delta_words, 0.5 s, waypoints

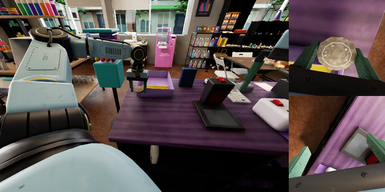R 298 129 179, 0 100 0, -65 0 76, 110. L -35 320 502, 1 100 -1, -98 1 18, 67. Camera 399, 0 59 81, 100 0 0

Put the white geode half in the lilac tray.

R right 0 L right 61 up 37 away 74 tipaway 0 close 10
